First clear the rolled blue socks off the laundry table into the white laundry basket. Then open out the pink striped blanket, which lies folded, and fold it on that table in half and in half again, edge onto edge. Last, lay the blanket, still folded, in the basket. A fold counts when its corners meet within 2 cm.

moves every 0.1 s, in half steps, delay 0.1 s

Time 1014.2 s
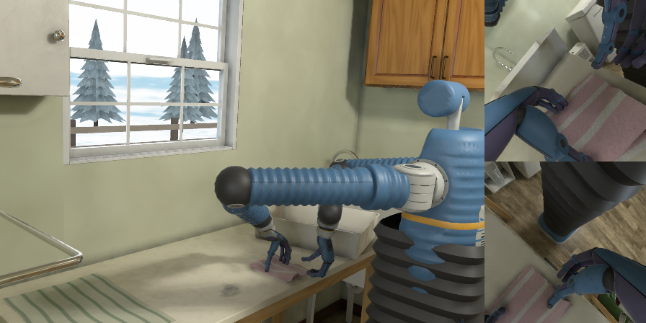C510 R573664664447571547553571453037t515516645i523567642m506567643r489568637e618592763 L544675685501600501433501426100t515516641i523401642m506401642r489400637e504571561

R523488507
R510494504
hold
Lm500499501
hold
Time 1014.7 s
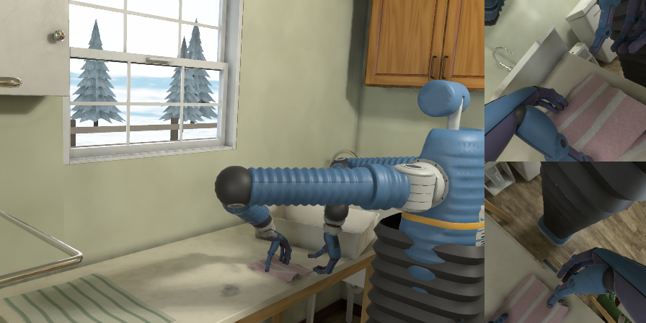C510 R578662665447571547553571453037t515516645i523567642m506567643r489568637e619590765 L544675685501600501433501425100t515516641i523401642m506401642r489400637e504571561

L503488500
L503472500m500499500
L503458497
L504452495m500501500
L505460488500504500500m500501500
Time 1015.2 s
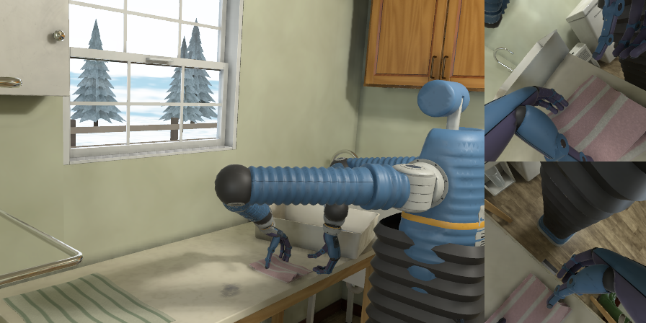C510 R578662665447571547553571453037t515516645i523567642m506567643r489568637e619590765 L544671684501600501433501425100t515516641i523401642m506400642r489400637e504570559

L506474478501508498500e504498474
L507488477501510498500
hold
hold
hold
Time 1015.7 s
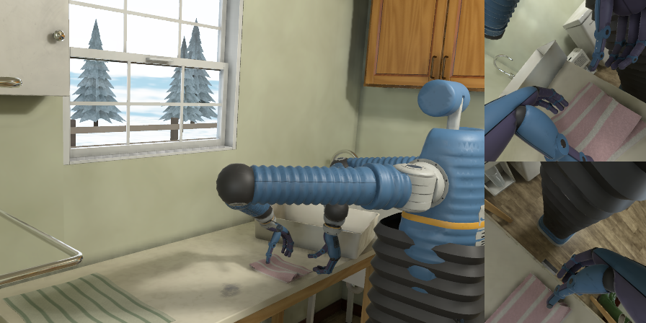C510 R578662665447571547553571453037t515516645i523567642m506567643r489568637e619590765 L545665680501600502429502429100t515516641i523402642m506401642r489400637e505568554

hold
L506494487501504498500t500499500i500501500m500501500r500502500
L508492472501508498500t500496502i500505500m500505500r500506500
L509492465501510498500t500495502i500508500m500508500r500509500
L508492467501512498500t500490500i500510500m500510500r500511500
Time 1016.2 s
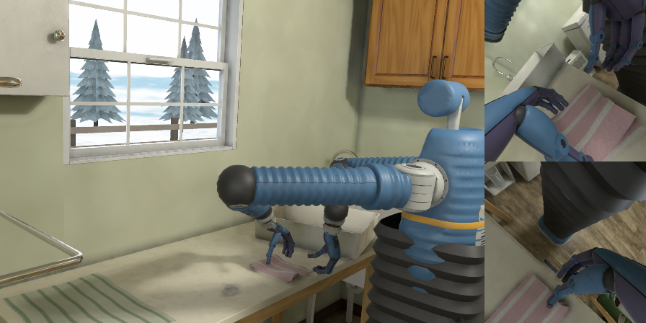C510 R578662665447571547553571453037t515516645i523567642m506567643r489568637e619590765 L546665678502600502427503431097t515515642i523403642m506402642r489403637e506569551

L508494470503512497500t500491499i500511500m500511500r500511500
L509494471503512497500t500490500i500511500m500511500r500511500
L511496469501512498500i500511500m500511500r500511500
L509496468501512498500i500511500m500511500r500511500e508502475
L509496471501512498500t500495498i500511500m500511500r500511500
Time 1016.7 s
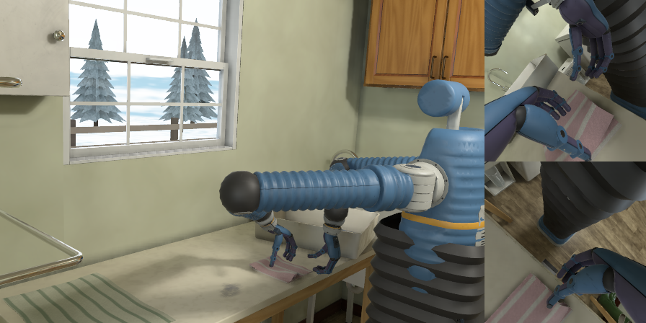C510 R578662665447571547553571453037t515516645i523567642m506567643r489568637e619590765 L547664670504600504420506440070t515504645i523420642m506419643r489420637e508571543

L510498477501512496500t500496500i500511500m500511500r500511500
L508500478501512496500t500494501i500511500m500511500r500510500
L508502478500514497500t500491501i500506500m500506500r500505500
L510502479501514498500t500489501i500504500m500505500r500503500
L511502481503514497500t500489501
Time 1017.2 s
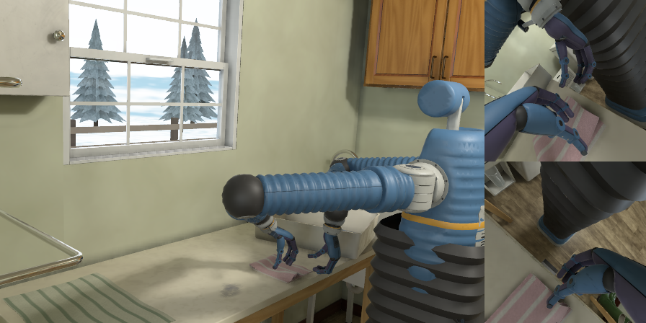C510 R578662665447571547553571453037t515516645i523567642m506567643r489568637e619590765 L549665663507600505414509449044t515495644i523436642m506436643r489436637e510572539

L511502481501514496500t500489501
L509502481500514497500t500498500i500502499m500501499r500501500
L506506487501510498500t500488501i499508497m500504498
L505510491500506500500t500500499i500500499m500500499
L504514495t500497500i500498501
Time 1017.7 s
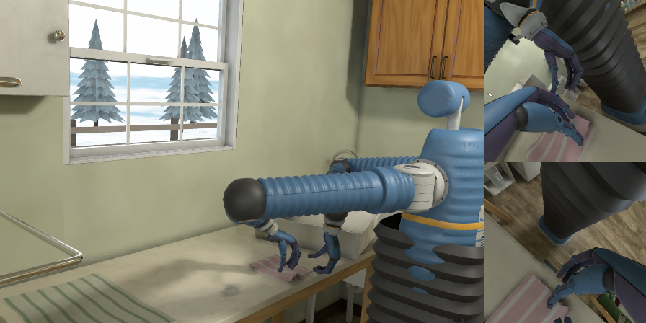C510 R578662665447571547553571453037t515516645i523567642m506567643r489568637e619590765 L551666658510599505409512460028t515482645i523440641m506439642r489437637e511574536

L504514498t500495500i500500501m500501500
L503508500500500500500t500499500i500498501m500499501
hold
hold
Li500499500
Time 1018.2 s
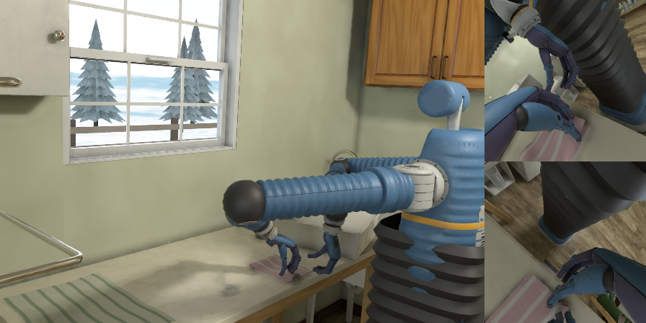C510 R578662665447571547553571453037t515516645i523567642m506567643r489568637e619590765 L551670657511599505409512461024t515478645i523439642m506439642r489437637e511576537

hold
L504502501499500502500
L507514504498500506500e493494518
L508522507496500507500e491498526
L506520505496500507500
L504516501
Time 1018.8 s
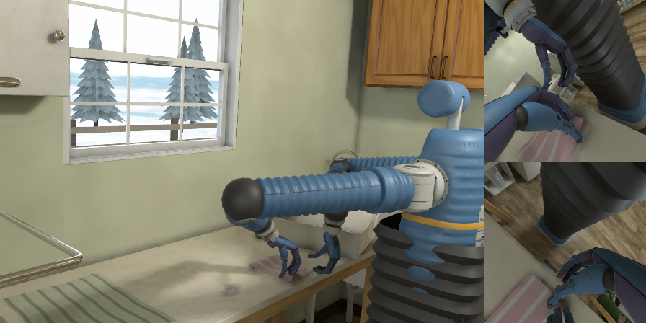C510 R578662665447571547553571453037t515516645i523567642m506567643r489568637e619590765 L552673658508600503408508461026t515479645i523438642m506438642r489437637e510575540

L504508498500500503500
L503502500
hold
hold
L503502500498500506500
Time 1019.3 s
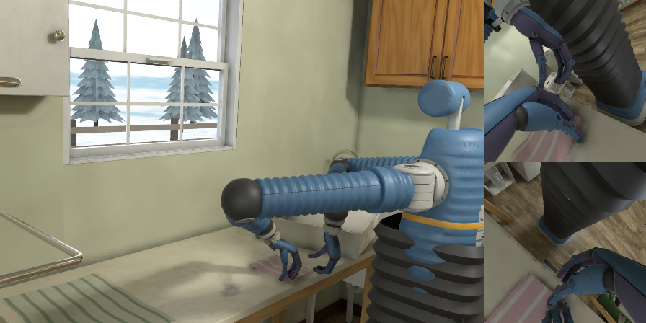C510 R578662665447571547553571453037t515516645i523567642m506567643r489568637e619590765 L552675658505600503408506461026t515479644i523438642m506438642r489437637e509575541

L506504500495500512500
Lt499501500
L503502500
hold
hold
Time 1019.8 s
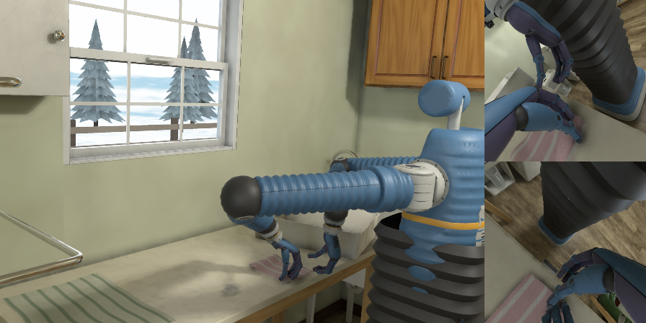C510 R578662665447571547553571453037t515516645i523567642m506567643r489568637e619590765 L552675658500600501408501461026t515479645i523438642m506438642r489437637e509574543

hold
Lt500497500i500503501m500503500r500503500
L501502498t500495499i500504500m500505500r500505500
L498502496t500495500i500504500
L495502496t500499500m500501500r500504500
L497502497t501487500i499508498m500503499r500505500
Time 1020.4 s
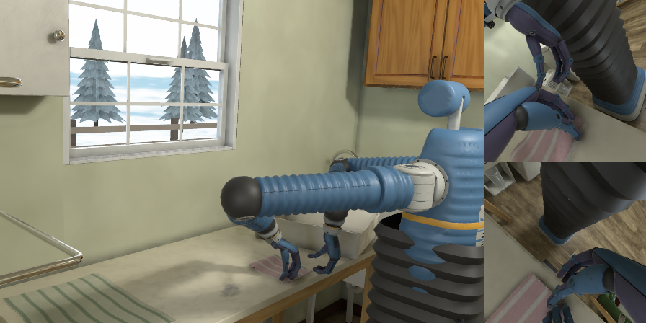C510 R578662665447571547553571453037t515516645i523567642m506567643r489568637e619590765 L551675658501600501408501461018t515474644i523441642m506442642r489442637e509574542

L497502497t502474498i498513495m500507497
Lt502467496i498516494m500509497
Lt501475496i499511496m500508498r500504500
Lt500513500i501496503m500498503r500498500
Lt500519500i501495502m500496502r500497500
